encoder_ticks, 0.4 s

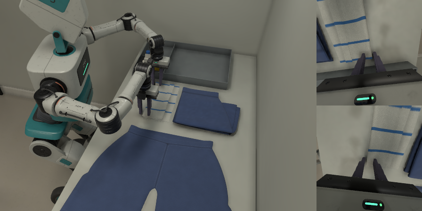R joints 96 29 -87 101 -84 95 -5, 438 -95 17, 0 0 -100, 98 -21 0, 31. L joints 97 32 -89 92 -84 94 -42, 487 140 18, 0 0 -100, -98 22 0, 31. Torso joints 193. Base. Camera 540 -1089 1009, -3 72 -69, 100 4 1
3139,2378,1062,3198,1097,3128,1987,31,3154,2415,1032,3094,1096,3120,1566,31,193,0,0,2048

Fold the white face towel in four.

3133,2379,1058,3199,1091,3123,1987,26,3150,2415,1030,3095,1093,3116,1566,26,193,0,0,2048
